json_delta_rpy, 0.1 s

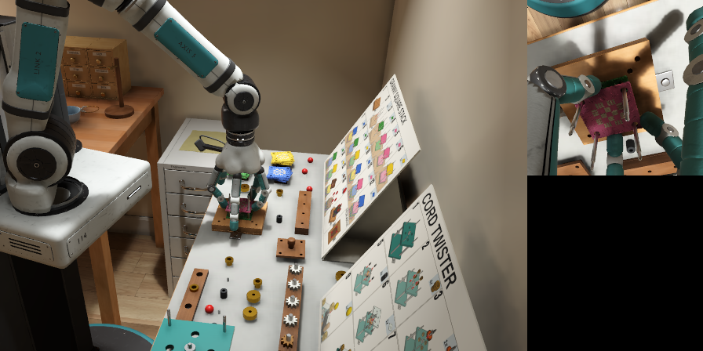R 388 211 45, 0 0 -100, 85 53 0, 54, tips 0 -35 146, 95 -30 143, 21 28 147, -21 29 147, -89 -29 145. Base. Camera 748 -686 658, -28 82 -49, 94 34 3

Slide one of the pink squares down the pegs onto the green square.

{"arm": {"position": {"x": 0.0, "y": 0.1, "z": -2.6}, "grip": 0.25}}
